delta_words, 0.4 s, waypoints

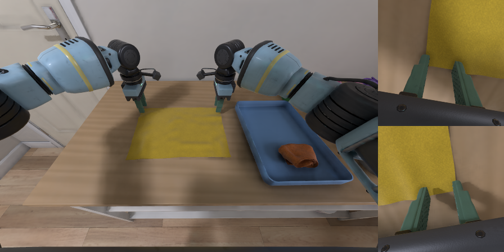R 125 354 426, 0 100 1, 0 -1 100, 32. L -199 353 421, 0 100 1, 0 1 -100, 32. Base. Head 0 49. Camera 1145, 0 75 66, 100 0 0

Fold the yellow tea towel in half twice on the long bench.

R left 2 down 10 near 6 open 4 L down 10 near 8 open 4 B500500500 E496499
